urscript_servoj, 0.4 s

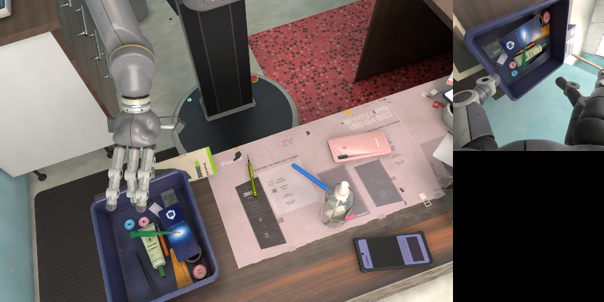R joints 72 41 40 123 54 -22 -74, 551 -346 168, 51 -28 -81, 78 -25 58, 110, tips 0 -68 176, 30 125 157, 0 66 178, -30 124 157. Torso joints 807. Camera 998 -198 930, -51 7 -86, 31 95 -11
servoj([1.2630, 0.7143, 0.7010, 2.1478, 0.9354, -0.3842, -1.2857])
rq_move(70)
set_thumb([0.000, -0.068, 0.176])
set_index([0.030, 0.125, 0.157])
set_middle([0.000, 0.066, 0.178])
set_ring([-0.030, 0.124, 0.157])
set_torso([0.807])

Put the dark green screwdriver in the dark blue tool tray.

servoj([1.3619, 0.7198, 0.8283, 2.3010, 0.8141, -0.6644, -1.0508])
set_index([0.030, 0.124, 0.158])
set_ring([-0.030, 0.125, 0.157])
